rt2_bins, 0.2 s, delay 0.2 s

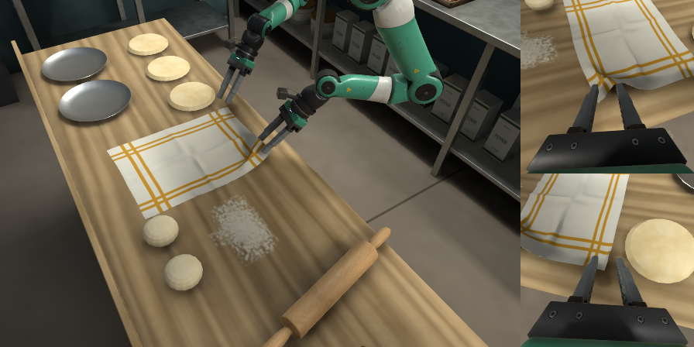R 193 -137 44, 65 18 -74, 14 -98 -12, 34. L 204 114 43, 66 -22 -72, -24 -97 7, 33. Base. Camera 665 839 825, -36 -59 -72, -85 53 0

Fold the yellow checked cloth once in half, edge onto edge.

0 128 128 129 128 128 128 146 127 128 129 127 128 128 149 128 128 128
